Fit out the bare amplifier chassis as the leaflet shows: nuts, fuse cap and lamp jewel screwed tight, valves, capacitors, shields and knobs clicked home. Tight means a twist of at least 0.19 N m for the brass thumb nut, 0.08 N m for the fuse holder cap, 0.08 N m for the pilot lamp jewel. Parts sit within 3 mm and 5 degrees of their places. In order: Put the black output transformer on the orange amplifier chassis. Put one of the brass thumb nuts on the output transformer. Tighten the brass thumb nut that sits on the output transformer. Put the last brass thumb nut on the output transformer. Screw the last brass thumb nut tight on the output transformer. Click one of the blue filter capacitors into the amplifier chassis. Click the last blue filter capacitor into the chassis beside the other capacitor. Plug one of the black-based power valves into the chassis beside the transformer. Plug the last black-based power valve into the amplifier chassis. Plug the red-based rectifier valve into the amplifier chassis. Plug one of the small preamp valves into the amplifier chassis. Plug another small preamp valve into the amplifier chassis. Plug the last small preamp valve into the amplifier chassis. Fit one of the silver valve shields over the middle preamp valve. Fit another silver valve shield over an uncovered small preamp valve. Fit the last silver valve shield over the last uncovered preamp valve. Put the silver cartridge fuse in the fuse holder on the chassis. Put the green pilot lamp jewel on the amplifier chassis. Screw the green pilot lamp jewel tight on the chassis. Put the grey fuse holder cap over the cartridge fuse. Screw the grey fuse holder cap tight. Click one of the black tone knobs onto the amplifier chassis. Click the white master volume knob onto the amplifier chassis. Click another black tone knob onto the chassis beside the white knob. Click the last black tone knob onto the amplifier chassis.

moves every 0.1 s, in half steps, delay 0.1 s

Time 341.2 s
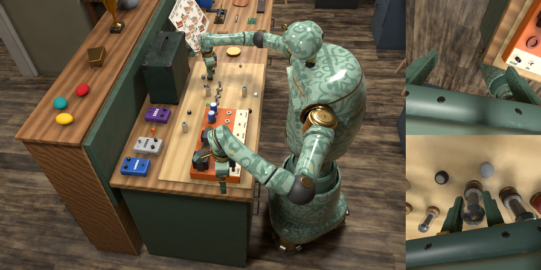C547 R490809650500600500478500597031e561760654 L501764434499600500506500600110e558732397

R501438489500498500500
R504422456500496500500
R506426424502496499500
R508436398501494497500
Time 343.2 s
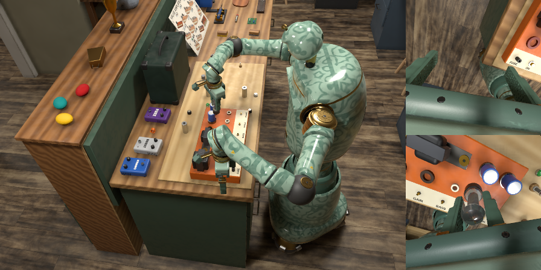C547 R497776540500600501454499589031e522738608 L501764434499600500506500600110e558732397

R509506370498492501500
R510508368499492503500
R509514370499492503500
R508534392499492503500
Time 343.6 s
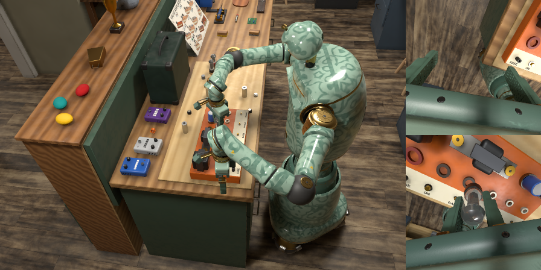C547 R499777513500600502449499586031e520738582 L501764434499600500506500600110e558732397

R506554418498494501500
R503560453
R499552479
R498534494
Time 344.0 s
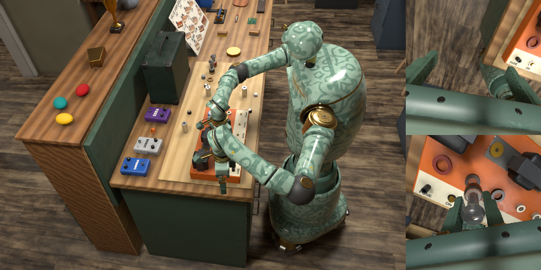C547 R500788498501600502446499584031e524744564 L501764434499600500506500600110e558732397

R498520501
hold
hold
hold
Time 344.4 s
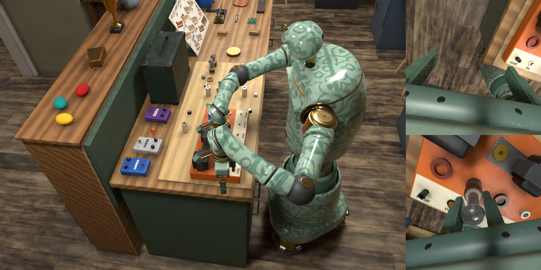C547 R500792498500600501446499584031e524748564 L501764434499600500506500600110e558732397

hold
R500504500
R500508500
R500510500
R500506500
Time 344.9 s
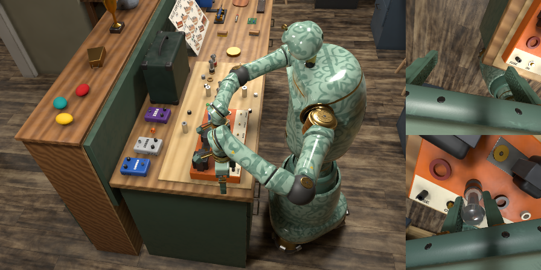C547 R499793498500600501446499584031e524749563 L501764434499600500506500600110e558732397

R501506502
R500506500
R500510500
R501512502
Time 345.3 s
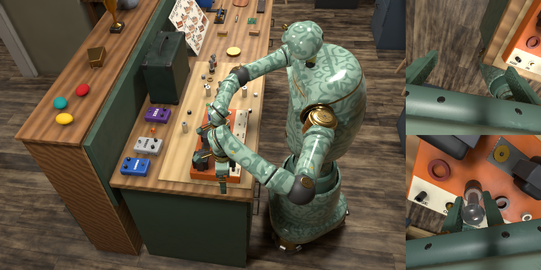C547 R499794498500600501446499584031e524750564 L501764434499600500506500600110e558732397

R500514500
R500516500
R500520500500498500500
R500522500
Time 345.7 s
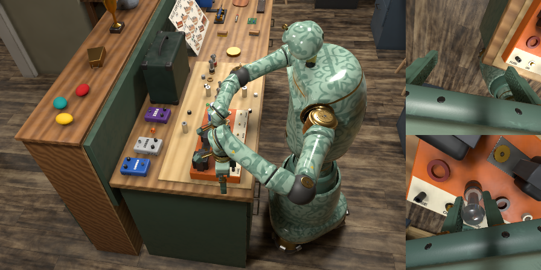C547 R499795498500600501446499584031e525750563 L501764434499600500506500600110e558732397

R500518500
R500516500
R500512500
R500506500
R502500499
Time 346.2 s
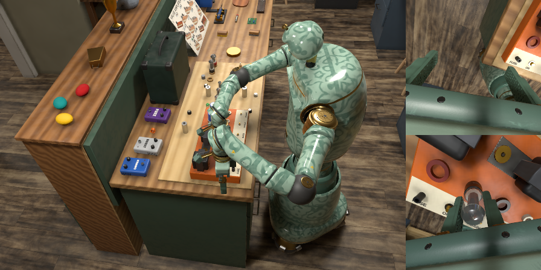C547 R499795498500600501445499584031e525751564 L501764434499600500506500600110e558732397

R502496499
hold
hold
R502496499500500500517
hold
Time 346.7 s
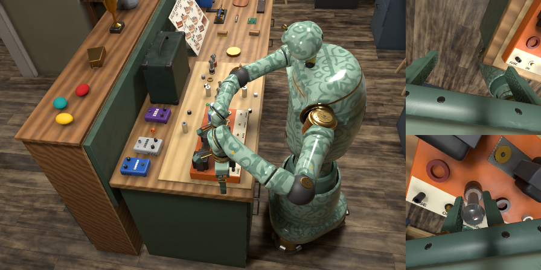C547 R499795498500600501445499584031e524751564 L501764434499600500506500600110e558732397

hold
hold
R500494500
R498468501
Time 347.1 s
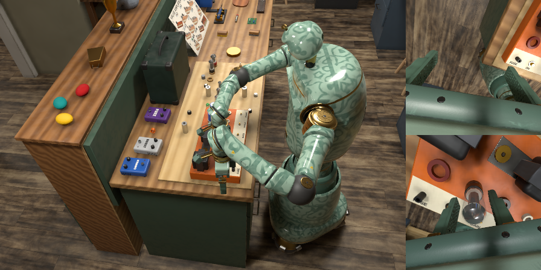C547 R499795498500600501445499584048e524750564 L501764434499600500506500600110e558732397

R499438503
R498412507500502500500
R499404515500504500500
R498418545500512500500
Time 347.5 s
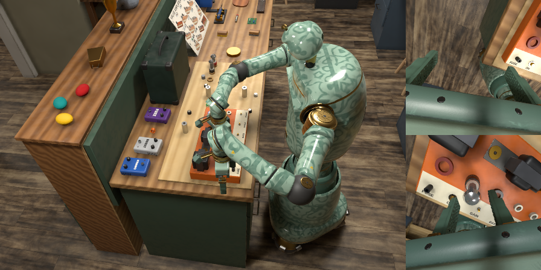C547 R499781499500600501446499584048e524743564 L501764434499600500506500600110e558732397

R500442580500520500504
R499472608500526500500
R497496623499528498500
R497508628501528497500e497508623
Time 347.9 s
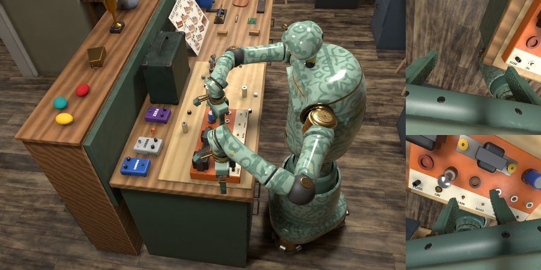C547 R499771516499600500459499591052e520733579 L501764434499600500506500600110e558732397

R497512630501530497500
R497514628501530497500
R495516630501530497500
R495514628502530499500
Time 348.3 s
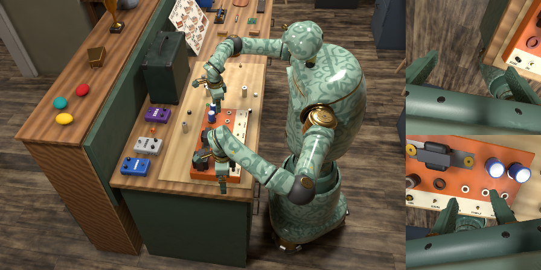C547 R498773543500600500479500598052e521734605 L501764434499600500506500600110e558732397

R493512629502530499500
R495510628501530497500
R497510628501530497500
R496512626502530499500e555516583
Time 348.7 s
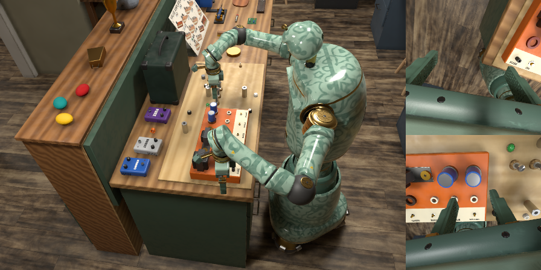C547 R496775569500600500501500600052e530736628 L501764434499600500506500600110e558732397

R495516624502530499500
R494516625502530499500
R492514627500530500500
R495512624500530500500
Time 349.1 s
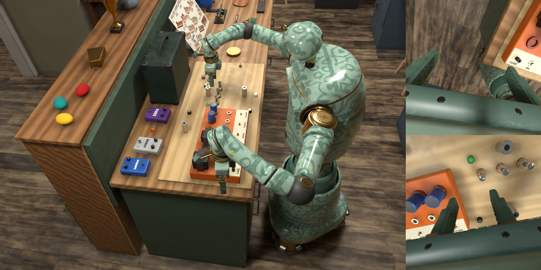C547 R495778595500600500523500597052e542739644 L501764434499600500506500600110e558732397

R499512623502530499500
R499512627502530499500
R499512627502530499500
R495512624503530501500
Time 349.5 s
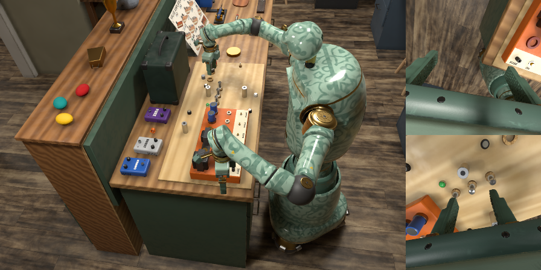C547 R494781621501600500543500590052e555741654 L501764434499600500506500600110e558732397

R494514625501530502500
R494514627500530500500
R495514624502528499500
R498520613503526501500
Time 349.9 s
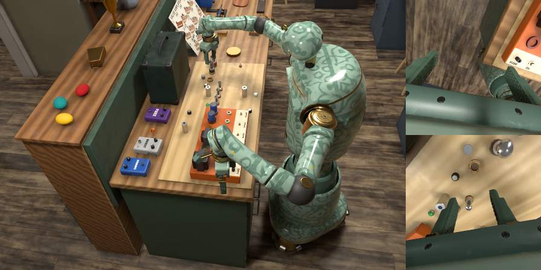C547 R493783648501600499562500578052e562742658 L501764434499600500506500600110e558732397

R499530597503524501500
R499538566503516501500
R497538535503508501500
R498530511
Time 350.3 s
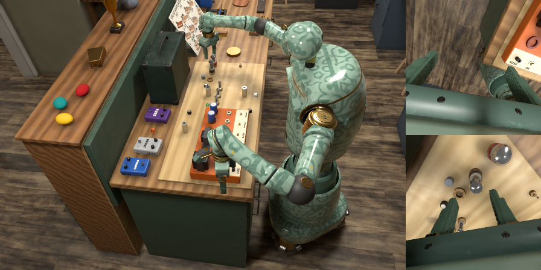C547 R493790665501600500573500569052e563744659 L501764434499600500506500600110e558732397

R500516500
R501506497
R502502499500500500500
hold
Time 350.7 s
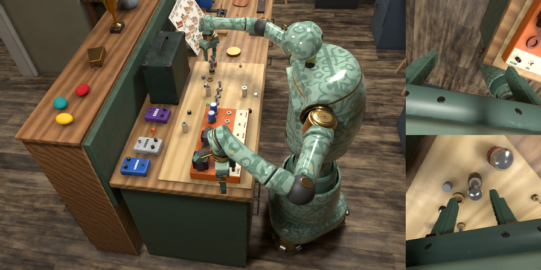C547 R493793666500600501573499568052e564746659 L501764434499600500506500600110e558732397

hold
R504518501
R507540502
R505552503
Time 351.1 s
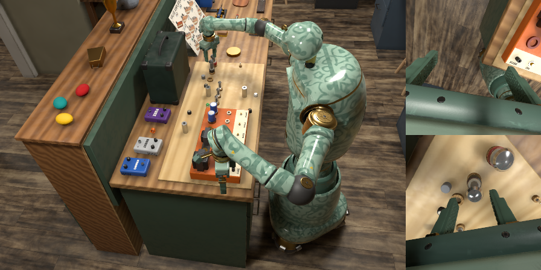C547 R493796666501600500573499568052e564746659 L501764434499600500506500600110e558732397

R503554501
R502546499
R502536499
R502520499
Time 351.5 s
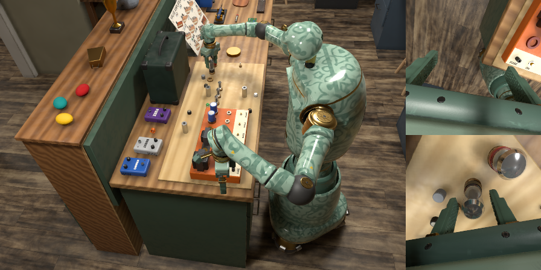C547 R494807666501600500573499568052e565750659 L501764434499600500506500600110e558732397

R500510500
hold
hold
R502498499500500500467
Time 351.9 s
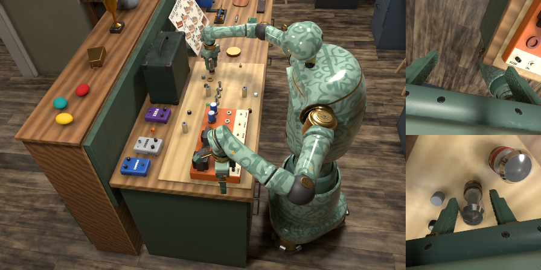C547 R494809666501600500573499568052e565751658 L501764434499600500506500600110e558732397

hold
hold
hold
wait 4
R501470497
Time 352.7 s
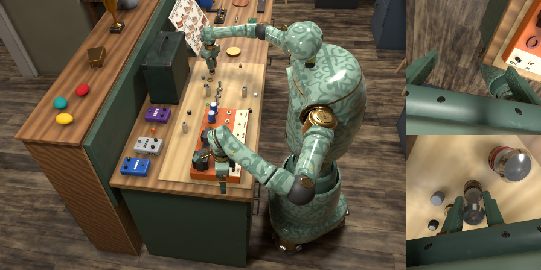C547 R494809666501600500573499568031e565751658 L501764434499600500506500600110e558732397

R503442491500498500500
R503432459500490500500
R506440424500480500500
R509454396499472498500
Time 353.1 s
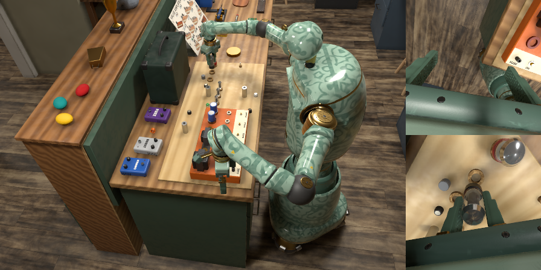C547 R494798661500600501570499572031e566748659 L501764434499600500506500600110e558732397

R511464382497470499500
R510466374497468499500
R508466375497468499500e470486487
R510468372499466498500e462484481
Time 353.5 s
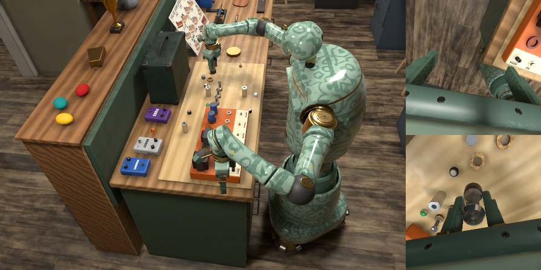C547 R496790637500600501552500585031e564746659 L501764434499600500506500600110e558732397

R510468372499466498500
R506468375499466498500
R505468376497466499500
R506470375498468501500
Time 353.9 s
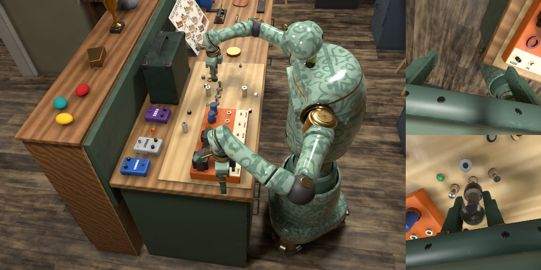C547 R497784611500600501530499595031e555743654 L501764434499600500506500600110e558732397

R510472372500468500500
R510474374500468500500
R510476379497468499500
R510482379498466501500
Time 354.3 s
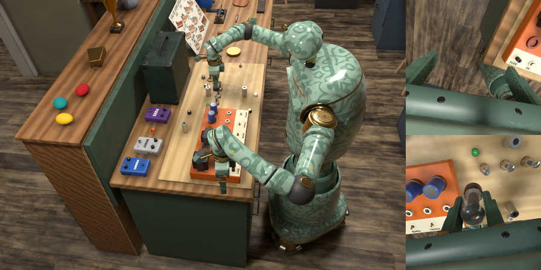C547 R499778585500600501507499600031e542739643 L501764434499600500506500600110e558732397

R510492380498468501500
R511496376500468500500
R510498374500468500500
R508500375498466501500
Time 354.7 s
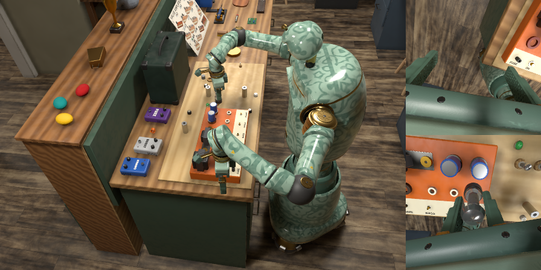C547 R501776559500600502483499599031e529737626 L501764434499600500506500600110e558732397

R506504375498466501500e464516392
R506516375498468501500
R506530380498470501500
R505538391498472501500
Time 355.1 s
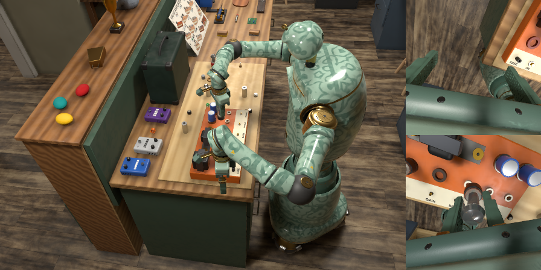C547 R502779533501600502460499592031e521739602 L501764434499600500506500600110e558732397

R507544401498474501500
R504546435497482503500
R502544470
R499532492498498501500
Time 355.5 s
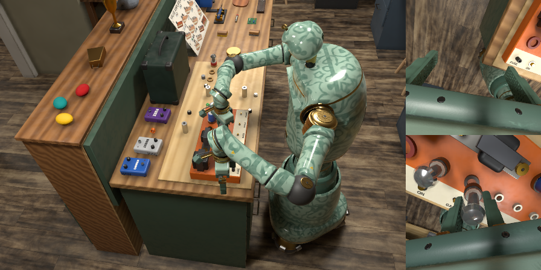C547 R503788515500600501446499584031e520746584 L501764434499600500506500600110e558732397

R500518500
hold
hold
hold
hold
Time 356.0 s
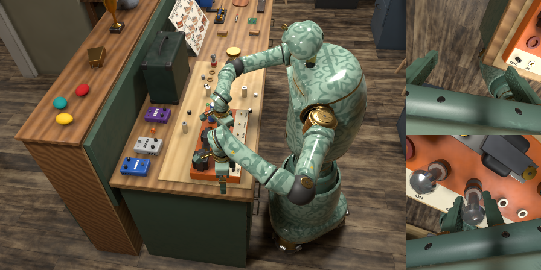C547 R503791515500600501446500584031e521750583 L501764434499600500506500600110e558732397

R500500500
R501502502
R501508502
R501512502
R501510502
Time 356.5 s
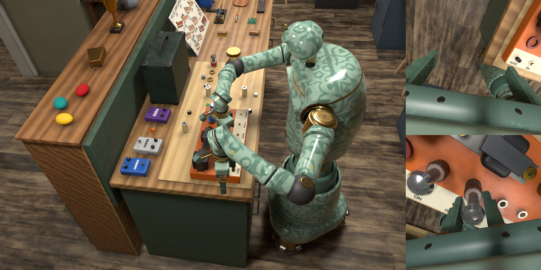C547 R503793515500600501446500584031e521751583 L501764434499600500506500600110e558732397

R501506502
R501508502
R501510502
R500512500
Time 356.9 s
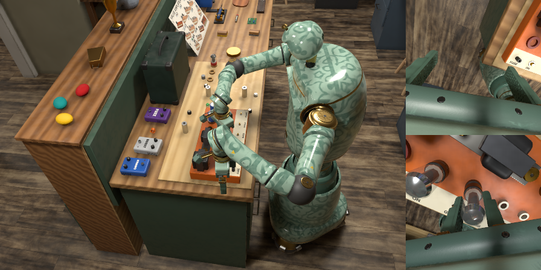C547 R503794515500600500446500584031e521753583 L501764434499600500506500600110e558732397

R500516500
R500518500
R500520500
R500520500
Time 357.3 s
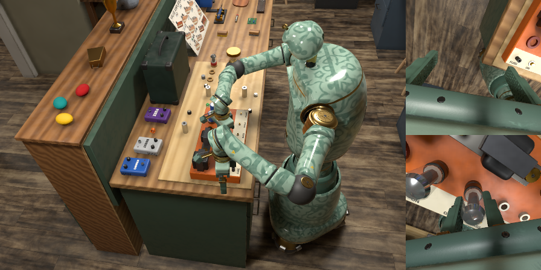C547 R503795515500600501446499584031e521753583 L501764434499600500506500600110e558732397

R501518502e504522501
hold
R501516502
R501512502
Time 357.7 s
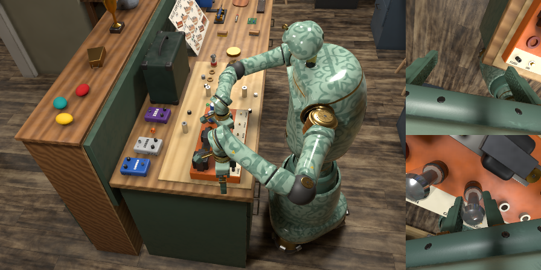C547 R503796515500600500446499584031e521755583 L501764434499600500506500600110e558732397

R501506502
R501500502
R501498502
hold
hold
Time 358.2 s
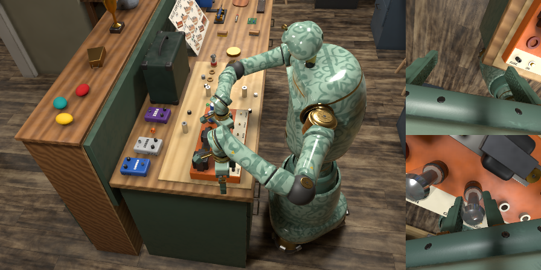C547 R503796515500600500446500584031e521755583 L501764434499600500506500600110e558732397

R503498501500500500517
hold
hold
hold
R500482500
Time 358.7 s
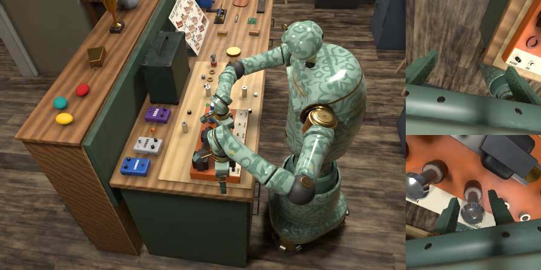C547 R503795515500600500446500584048e521754583 L501764434499600500506500600110e558732397

R501450502
R501420502
R501404502
R501406523500504500500
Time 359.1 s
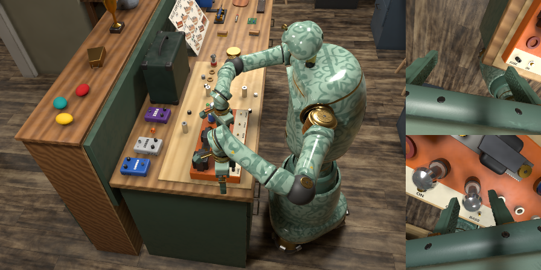C547 R503786516500600500446500584048e520747583 L501764434499600500506500600110e558732397

R501422561500508500500
R498452596500514500508
R495484616499518498500
R493506623501518497500e516510611
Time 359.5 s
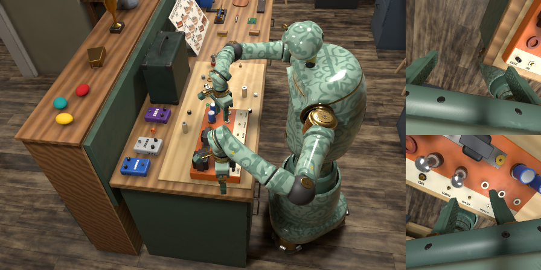C547 R503770527499600500450499587056e520733594 L501764434499600500506500600110e558732397

R494514625501518497500e526516609
R494516627502518499500e535518609
R497514630502518499500
R499516629501520497500
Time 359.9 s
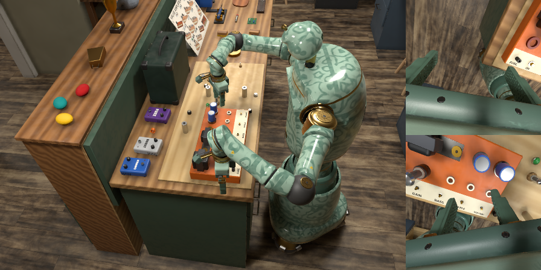C547 R501772552499600500462500593056e525736618 L501764434499600500506500600110e558732397

R499516627501520497500
R498518625502518499500
R498518625502518499500
R497520628502520499500
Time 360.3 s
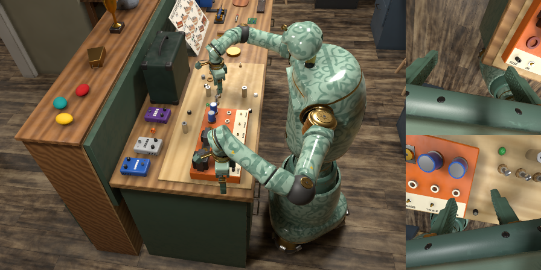C547 R501775579500600500475500597056e537739638 L501764434499600500506500600110e558732397

R494516627502520499500
R494514627502518499500
R494514627502518499500
R495514628500518500500
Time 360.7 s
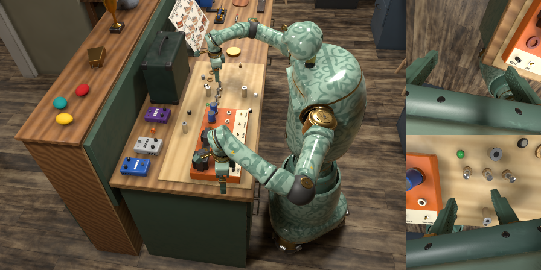C547 R499779605500600500489500599056e551742651 L501764434499600500506500600110e558732397

R497514630500520500500
R499512627502520499500
R496512626503518501500
R495514624503518501500
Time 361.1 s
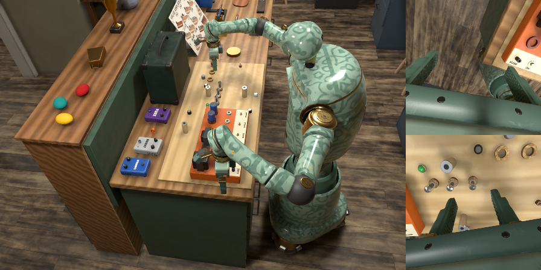C547 R499781632501600500503500600056e563744658 L501764434499600500506500600110e558732397

R497514628502518499500
R496514626502518499500
R494516627503520501500
R495522618503518501500
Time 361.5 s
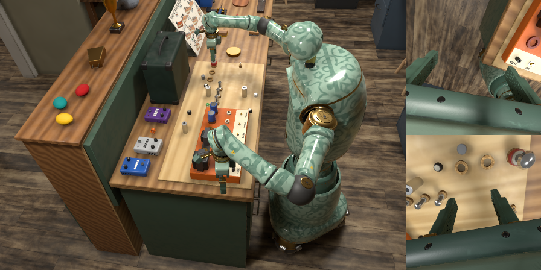C547 R498784659501600500516500599056e567745660 L501764434499600500506500600110e558732397

R497530609503516501500
R497538583503512501500
R496544552503508501500
R497540522
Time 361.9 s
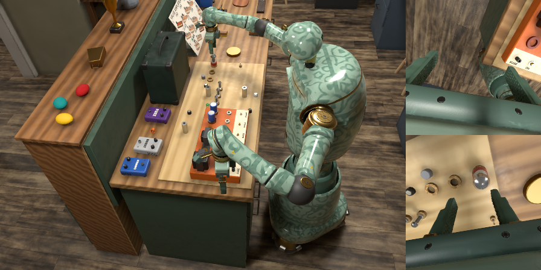C547 R497791681501600500528500596056e564747659 L501764434499600500506500600110e558732397

R498526507
hold
R499502498
hold
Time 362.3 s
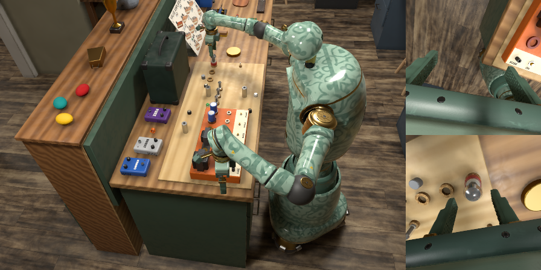C547 R497796684501600500529499596056e563749658 L501764434499600500506500600110e558732397

hold
hold
R502528499
R504554499
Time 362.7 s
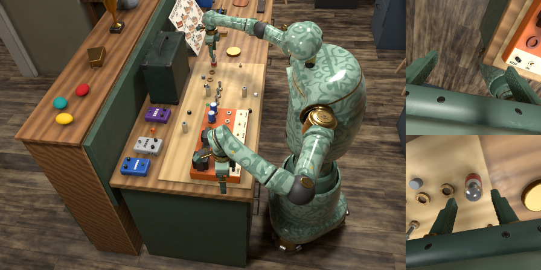C547 R497797684500600501529499596056e563749658 L501764434499600500506500600110e558732397

R503560497498500501500
R501550497
R502532499
R500514500
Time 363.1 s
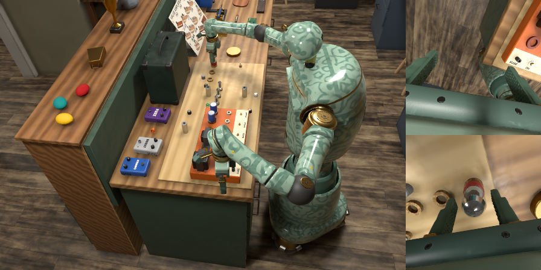C547 R497809684501600500529500596056e564754657 L501764434499600500506500600110e558732397

hold
R500500500
R502500499500500500468
hold
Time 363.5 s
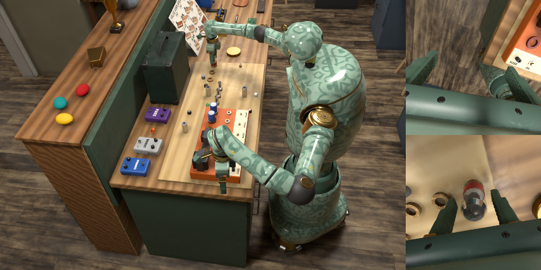C547 R497810684500600500529500596053e564754657 L501764434499600500506500600110e558732397

R500498500
hold
hold
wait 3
R501468497
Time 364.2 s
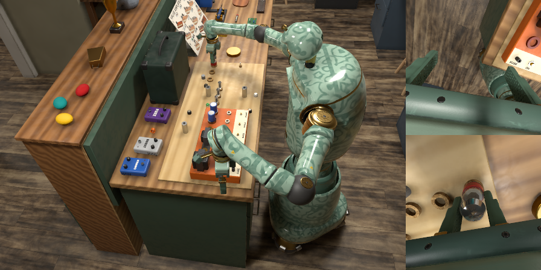C547 R497810684501600500529500596035e563754657 L501764434499600500506500600110e558732397

R501440491
R506430460501496502500
R512438424500490500500
R520458398499486498500
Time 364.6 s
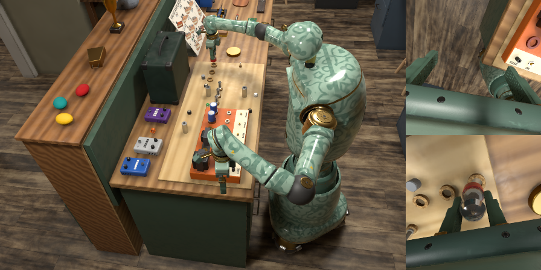C547 R497800680499600501528500596035e566751659 L501764434499600500506500600110e558732397

R522472383497486499500
R521482375497486499500
R519484375497484499500
R519486375497484499500
